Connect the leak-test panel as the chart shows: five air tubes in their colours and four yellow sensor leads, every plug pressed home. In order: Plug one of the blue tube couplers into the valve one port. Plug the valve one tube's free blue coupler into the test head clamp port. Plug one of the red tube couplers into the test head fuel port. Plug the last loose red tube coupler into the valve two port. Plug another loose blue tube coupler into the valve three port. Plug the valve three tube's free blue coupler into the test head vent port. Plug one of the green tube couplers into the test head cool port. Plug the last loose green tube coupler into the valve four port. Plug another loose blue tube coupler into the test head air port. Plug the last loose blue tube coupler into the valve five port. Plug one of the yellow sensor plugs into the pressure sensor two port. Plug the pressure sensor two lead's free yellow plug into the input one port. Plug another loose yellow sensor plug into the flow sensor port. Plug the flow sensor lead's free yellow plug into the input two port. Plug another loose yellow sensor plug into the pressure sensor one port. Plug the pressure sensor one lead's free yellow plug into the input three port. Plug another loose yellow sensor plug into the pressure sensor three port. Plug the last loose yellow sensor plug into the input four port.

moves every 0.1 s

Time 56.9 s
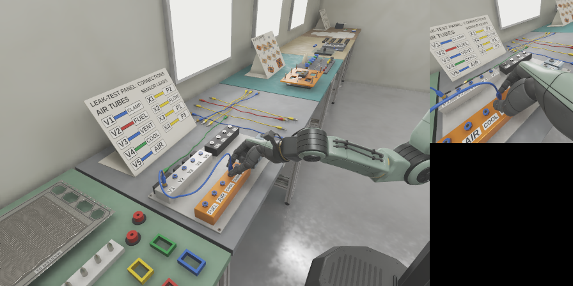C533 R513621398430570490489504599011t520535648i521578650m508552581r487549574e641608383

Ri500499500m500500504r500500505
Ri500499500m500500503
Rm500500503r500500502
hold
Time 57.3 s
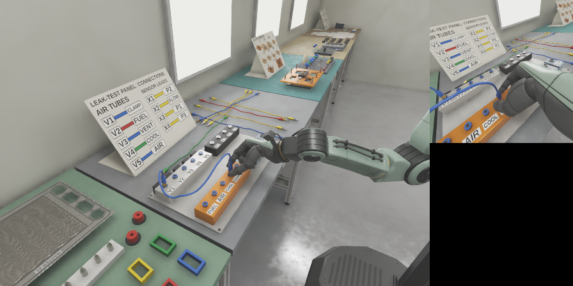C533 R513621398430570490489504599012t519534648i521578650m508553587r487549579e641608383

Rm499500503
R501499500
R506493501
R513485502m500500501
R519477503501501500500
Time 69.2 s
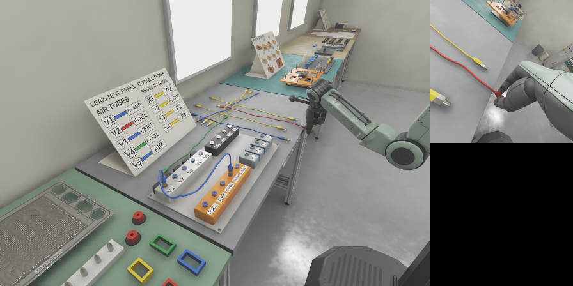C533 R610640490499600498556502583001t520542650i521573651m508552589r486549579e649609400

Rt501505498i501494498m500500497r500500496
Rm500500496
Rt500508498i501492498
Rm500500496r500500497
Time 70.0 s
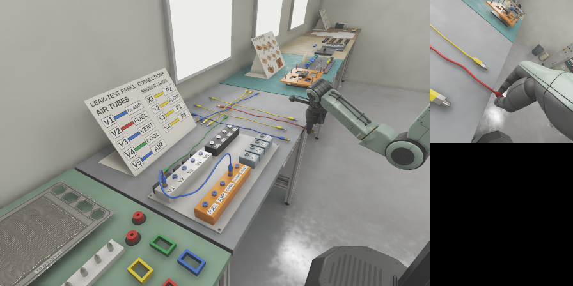C533 R610640490499600498556502583000t519543649i521572650m508553581r486549572e649609400

hold
R504503498
R508507496
R508509496
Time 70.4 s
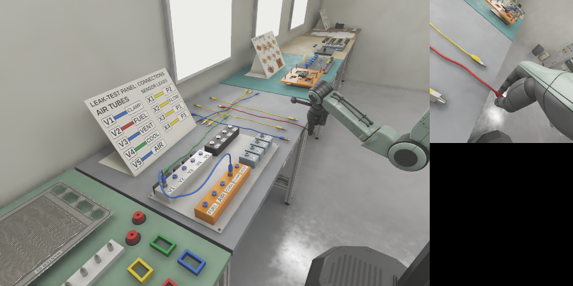C533 R611641489499600498556502583000t519543649i521572650m508552580r486550571e650609399

R506509497t502505499i501495499m500501499r500501499
R503507498t500502500i500498500m500500499r500500499
Rt500499500i500501500m500499500r500499500
Rm500499501r500499501
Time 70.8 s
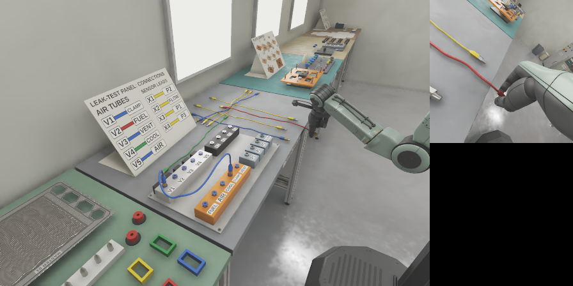C533 R613644488499600498556502583000t519544649i521571650m508552579r486549570e652609397

Rt500494500i500505500m500499503r500499504
Rt500492500i499507500m500500506r500499506
Rt500490500i498509500r500499506
Rt500492500i499507500m500501505r500500505
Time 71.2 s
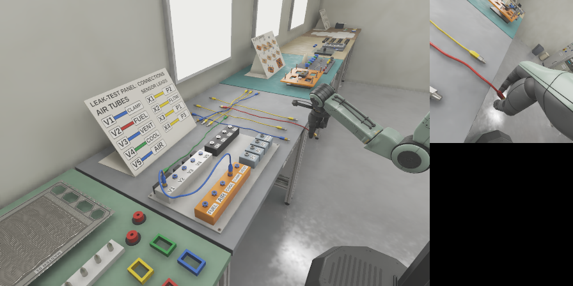C533 R613644488499600498556502583012t519534649i520579650m508552585r487548577e652609397

Rm500500503
Ri500501500m500500503r500500502
Rm500500503
hold
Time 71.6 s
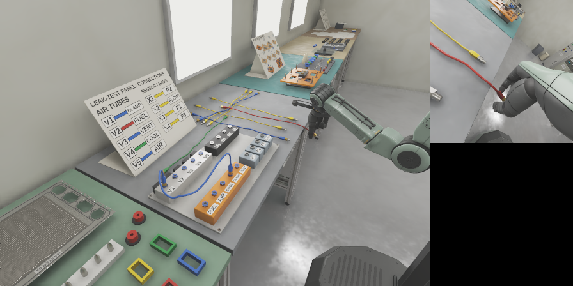C533 R613644488499600498556502583016t519532649i520582650m508552589r487548579e652609397

hold
hold
R500499500
R500495500
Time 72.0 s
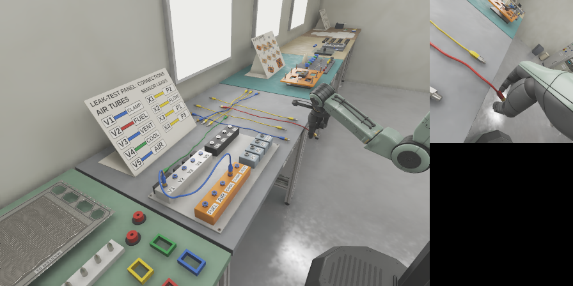C533 R613644488499600498556502583017t519531649i520582650m508552590r487548579e652609397

R500490500
R501481499499498496500
R502476498497496492500
R501484498498497494500
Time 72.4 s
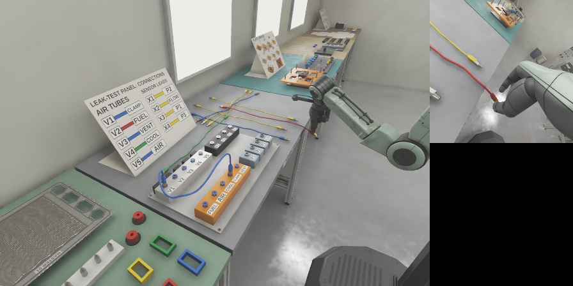C533 R614635488506600496553500585017t519531649i520582650m508552590r487548579e650609399

hold
hold
hold
R500499500
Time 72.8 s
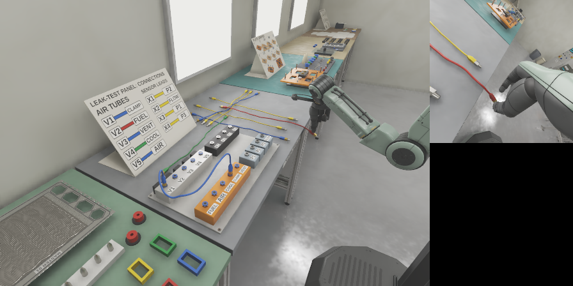C533 R614635488507600496553500585017t519531649i520582650m508552590r487548579e649609400

hold
R500500500
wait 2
R501498498502502494500
R501498496505503489500
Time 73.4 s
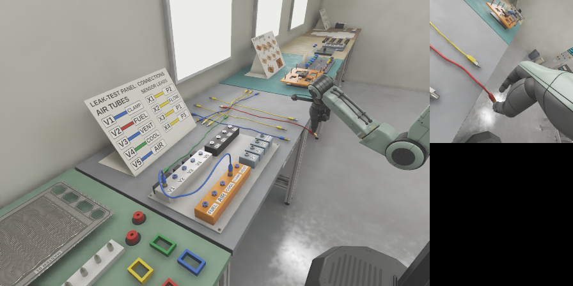C533 R614635487508600496553499585017t519531649i520582650m508552590r487548579e649609400

R498508498504502491500
R496519502502502495500
R497520504
R499516503
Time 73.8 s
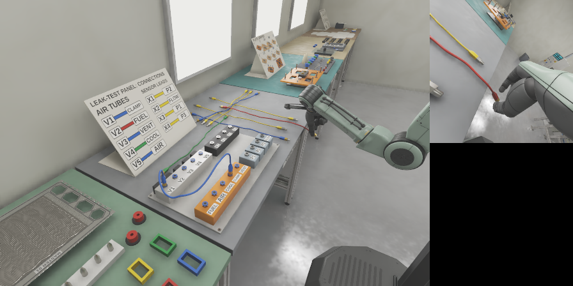C533 R613641488520598500555489582017t519531649i520582650m508552590r487548579e647608400

R500509501
R500503500
hold
Rt500502500i500497500
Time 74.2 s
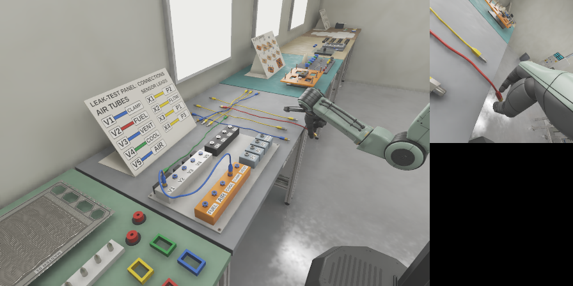C533 R613643488519598500555489583017t519531649i520582650m508552590r487548579e648609400

Rt500505500i500494500
Rt500505500i500494500
Rt500505500i501494500
Rt500504500i501494500
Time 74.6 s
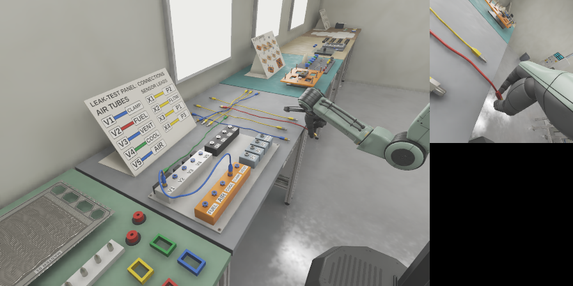C533 R613643488519598500555489583009t519536649i521576650m508552590r487548579e648609400

Rt500504500i501494500
Rt500505500i501494500
Rt500505500i501494500
Rt501504499i501494498
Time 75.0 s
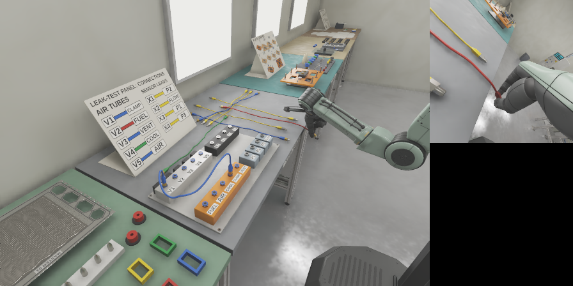C533 R613643488519598500555489583002t519540649i522570651m508552590r487548579e648609400

Rt501514495i502485494m500500497r500501498
Rt503524490i504476489m500499496r500500496
Rt504527489i505474488
Rt504527489i505474488m500500496r500500497
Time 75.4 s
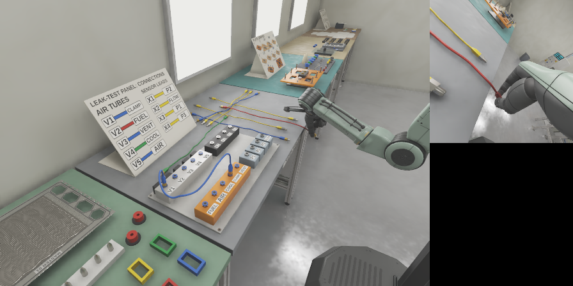C533 R613643488519598500555489583000t519542648i522568650m508552587r487549577e648609400

Rt504526490m500500496r500500497
Rm500500496r500500497
Rt505526490m500500496r500501497
Rm500500496r500501497
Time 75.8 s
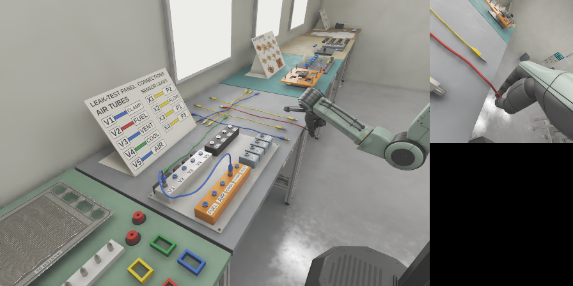C533 R613643488519598500555489583000t518542648i522567650m508552581r487549572e648609400

hold
Rm500501497r500501497
R500499500500499501500
R502493499502496504500
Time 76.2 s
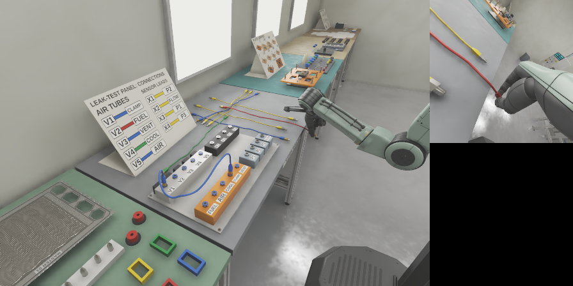C533 R613643488519598500555489583000t518542648i522567650m508553578r486550569e648609399

R504486498503493508500m500501498r500501498
R506480496504490511500
R507477496505488512500
R507477496504488513500
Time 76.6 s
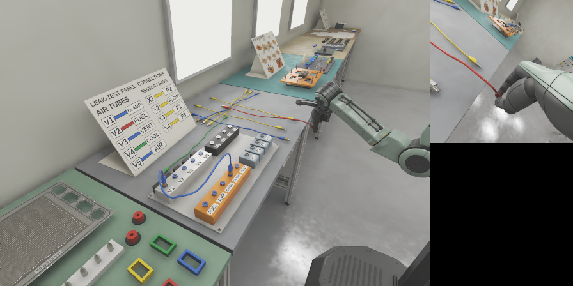C533 R615635487503600508544491589000t518542648i522567650m508554576r486551567e656610391

R506478497503488514500
R506478497503488514500
R507477497503488513500
R507477497502488513500
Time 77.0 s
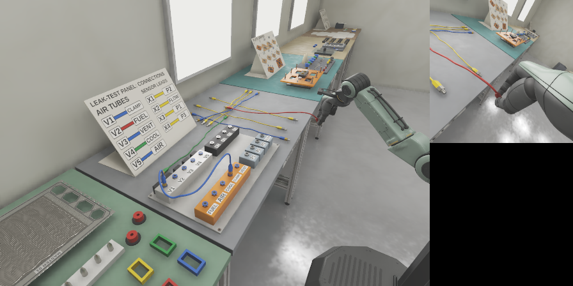C533 R617625486481598511528494596000t518542648i522567650m508554576r486551567e663610382

R506478498501488514500
R506478499501488514500t506527490r500501500
R506479499500488514500
R506479498499487514500
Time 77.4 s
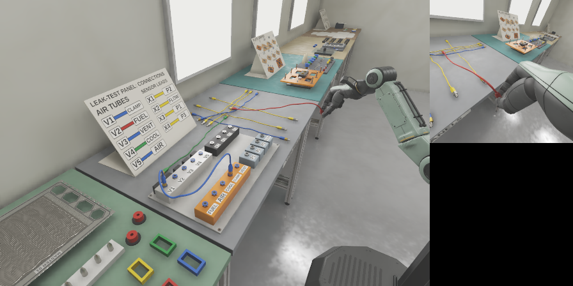C533 R619615485459591507510497599000t519542648i522568650m508554576r486552567e663610379

R506478499498487514500
R505478499498488513500
R505479499498487513500
R505477499497487513500
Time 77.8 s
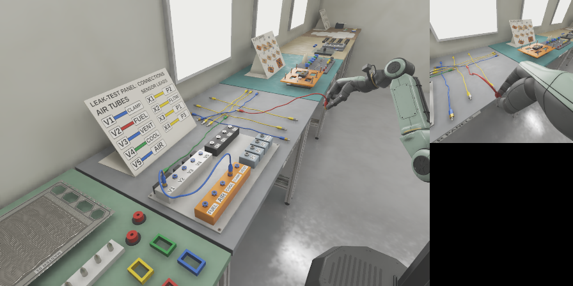C533 R620604483441581495490499600000t519542648i522568650m508554576r486552567e661610385

R506473498498487512500
R507466495500486511500
R508459492503485511500
R509454489505486510500
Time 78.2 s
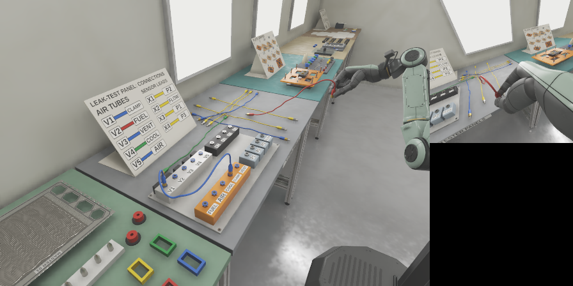C533 R623589480430570483470493595000t519542648i522568650m508554576r486552567e663610397

R510451487506487509500
R510449487506487510500
R510450488504487510500
R510451489503487510500
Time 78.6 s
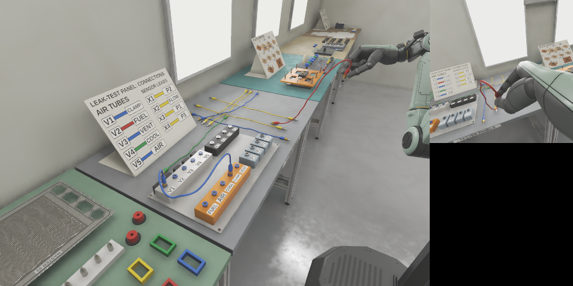C533 R627569475425563477457480588000t519542648i522568650m508554576r486552567e669607411

R509451489502488511500t507527490i505474489
R509450489501488512500
R508451488500487511500
R500462482499486509500
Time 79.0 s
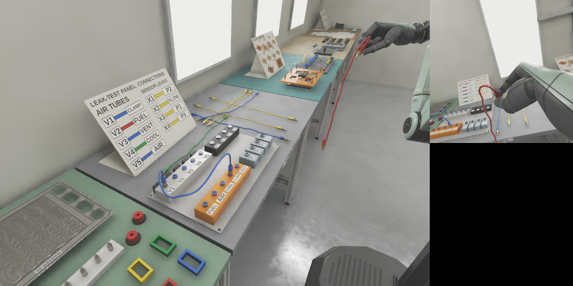C533 R631547469422552466445468578000t519543648i522568650m508554576r486552567e677601425

R491477475498485508500
R479497468498486505500
R470514464499486501500
R467522462499486500500
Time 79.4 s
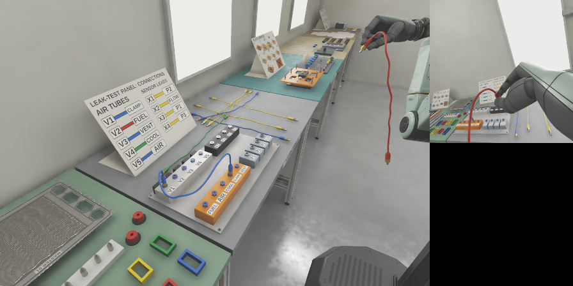C533 R626540456427545450433464565000t519542648i522568650m508554576r486552567e673602423

R470522466499488499500
R482513480499493499500
R494504494
hold
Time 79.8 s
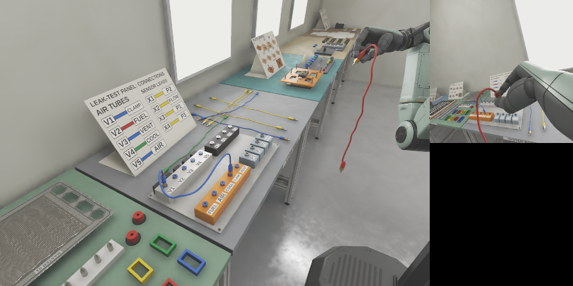C533 R616547444435546439424465555000t520542648i522568650m508554576r486552567e667606416

hold
hold
hold
hold
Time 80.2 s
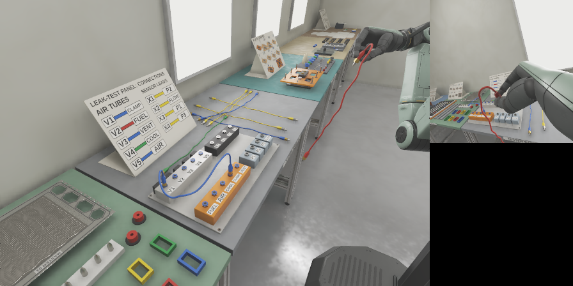C533 R616547445435545439424465555000t520543648i522568650m508554576r486552567e667606416

R499500500
hold
hold
hold
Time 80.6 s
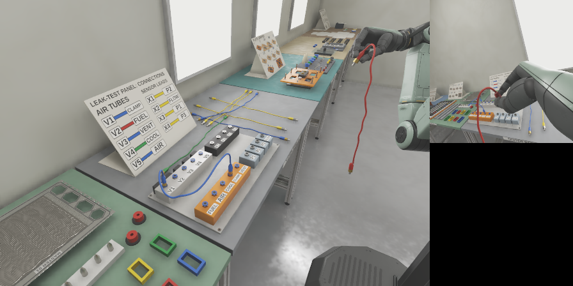C533 R615547445435545439424465555000t520542648i522568650m508554576r486552567e667606416

R487510484500494500500
R473520468500488500500
R467523462500487499500
R467523462500487499500
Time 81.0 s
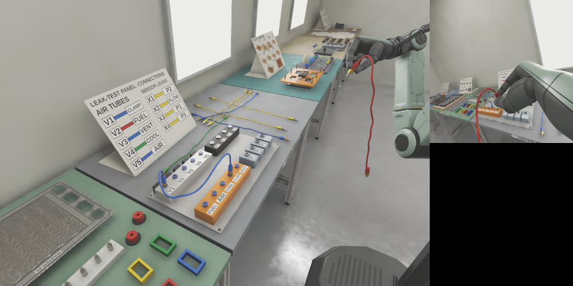C533 R606554433445546430417466544000t520542648i522568650m508554576r486552567e661608407

R469523463500487499500
R470522464500488499500
R469522463500488500500
R467523462501488500500
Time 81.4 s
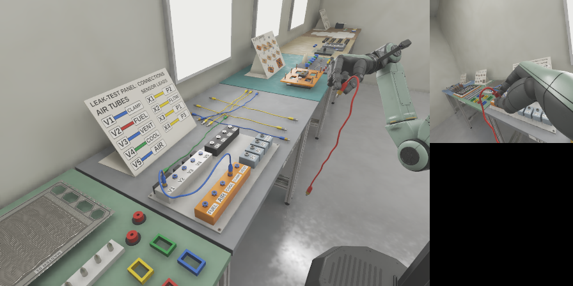C533 R592564417461546420409467526000t520543648i522568650m508554576r486552567e658610395

R467524462501488499500
R469523462500488499500
R469520463501489499500
R467518464502491498500
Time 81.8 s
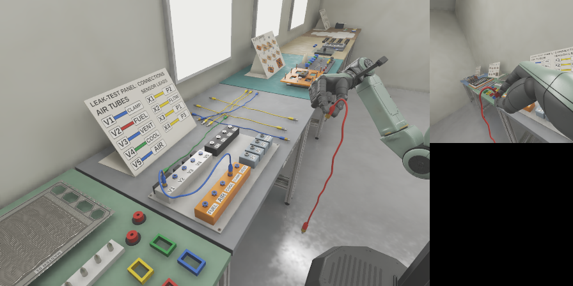C533 R578574400478548415405468507000t520543648i522568650m508554576r486552567e658610390

R465516465502492496500
R464514465502494495500
R462512465503495495500
R462512464504495494500
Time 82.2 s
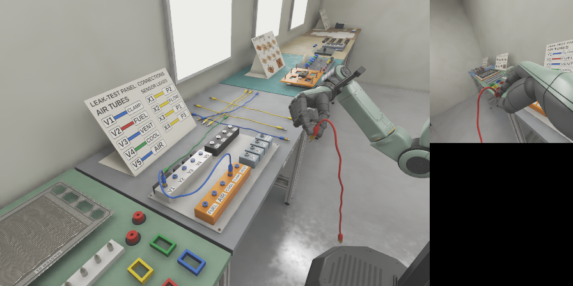C533 R562581384492551415403475494000t520543648i522568650m508554576r486552567e652610393

R461512463504496493500
R460511462503496493500
R461511462503496493500t504526490i505473488
R461511463503496493500
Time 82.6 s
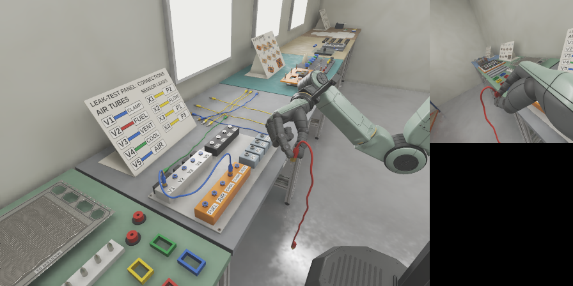C533 R545587368506556417402487484000t520543648i522568650m508554576r486552567e639608395

R459512466503497493500
R457513470503498493500
R455515484503500494500
R454517501503504496500
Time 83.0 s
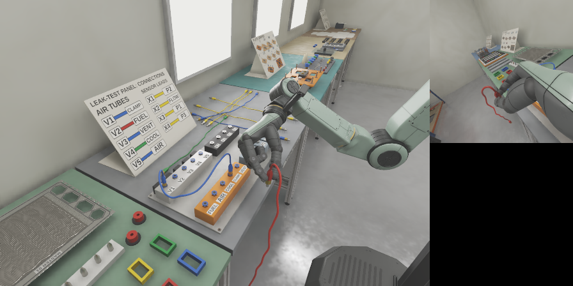C533 R530592356516557420402498479000t520543648i523568650m508554576r486552567e622602394

R455517518503507498500
R458515529504509499500
R460515533504509499500
R461516533503509499500t503527489i505472487
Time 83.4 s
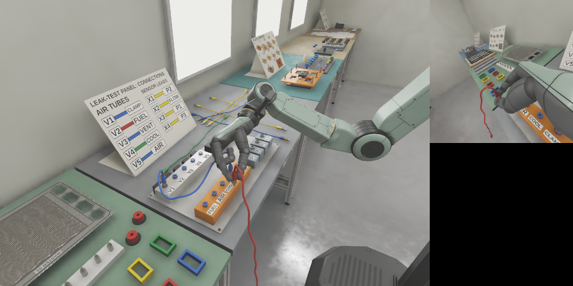C533 R508601367511561421401504489000t520543648i523568650m508554576r486552567e611596398

R462516532503509500500
R465515529503509500500
R474510522503507500500
R483506515502505500500
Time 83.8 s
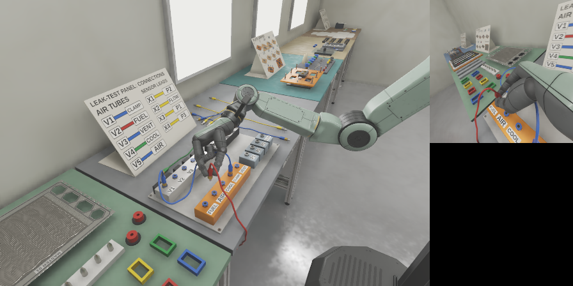C533 R494607379504563422400505499000t518543648i522568650m508554576r486552567e603591403

R491503508
hold
R499499501
hold
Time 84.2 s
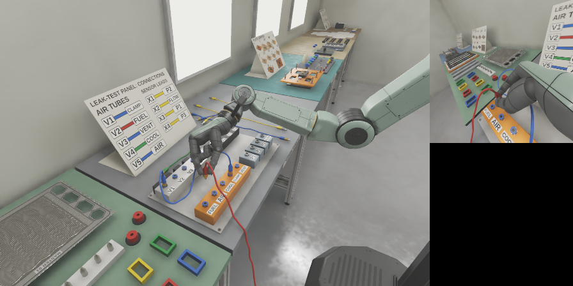C533 R492608381502564423400505502000t518543648i522568650m508554576r486552567e602590403

R500499500500501500500
hold
R500500500
hold
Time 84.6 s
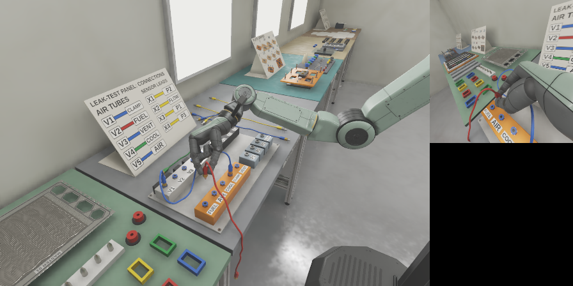C533 R491608381501564423400505503000t518543648i522568650m508554576r486552567e602590403

hold
hold
hold
hold
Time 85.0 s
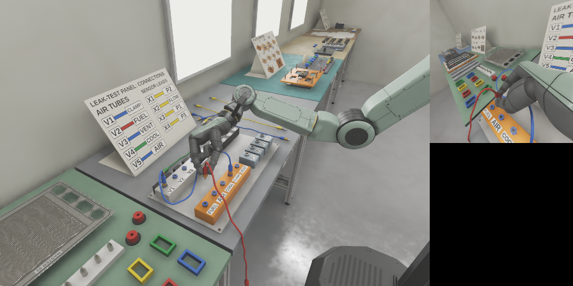C533 R491608381501564423400505503000t518543648i522568650m508554576r486552567e602590403

R501500500
hold
hold
hold
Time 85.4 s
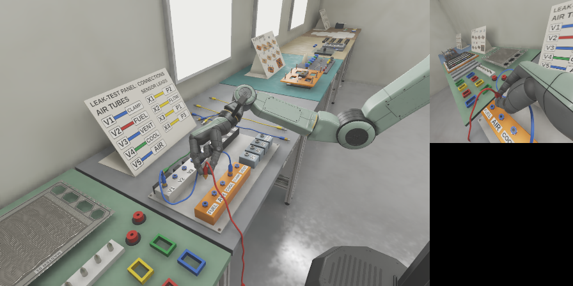C533 R492608381501564423400505503000t518543648i522568650m508554576r486552567e603590403

hold
hold
hold
hold
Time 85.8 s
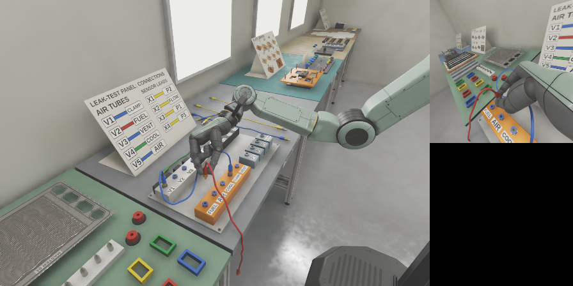C533 R492608381501564423400505503000t518543648i522568650m508554576r486552567e603590403

hold
hold
R500503487497500498500
R500507474494500497500
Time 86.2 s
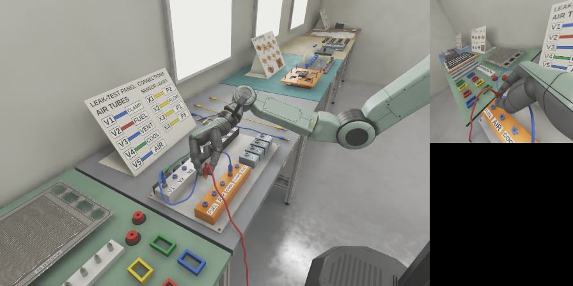C533 R492608380501563423400505503000t518543648i522568650m508554576r486552567e602590403

R500511471494500498500
R500514476495501498500
R501517486496501499500
R501517495
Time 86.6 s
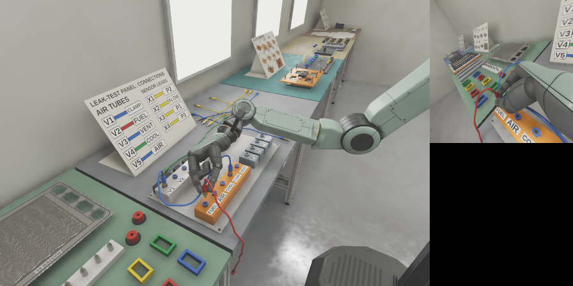C533 R491613369503556417400509502000t518543648i522568650m508554576r486552567e604592399

R500511500
R500504500
hold
hold
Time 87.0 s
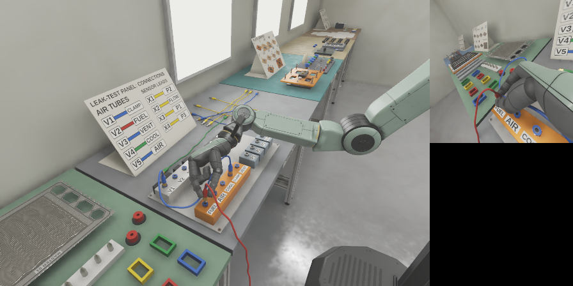C533 R491617368503555417400509502000t518543648i522568650m508554576r486552567e604592399

hold
hold
hold
R499501499
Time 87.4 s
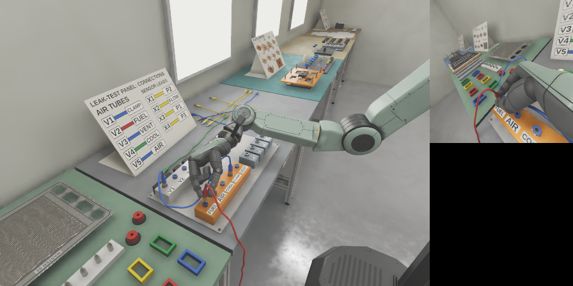C533 R491617368503556417400509502000t518543648i522568650m508554576r486552567e604592399

R499503499
R500505500
R500505501
R500505501
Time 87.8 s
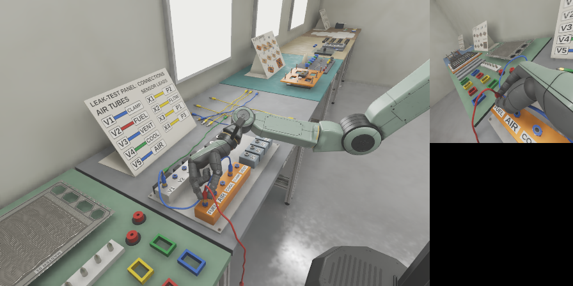C533 R491619368503556417400509502000t518543648i522568650m508554576r486552567e604592399

R500505500
R500506500
R501507500
R501507500
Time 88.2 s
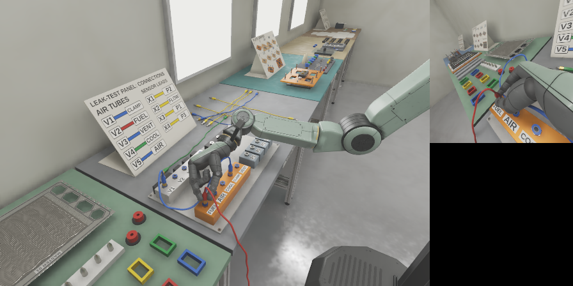C533 R491621368503555417400509502000t518543648i522568650m508554576r486552567e604592399

R500500500500500500500
hold
hold
hold
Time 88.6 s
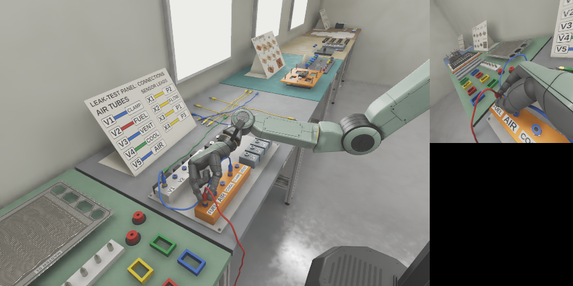C533 R491621368503555417400508502000t518543648i522568650m508554576r486552567e604592399

hold
hold
hold
hold
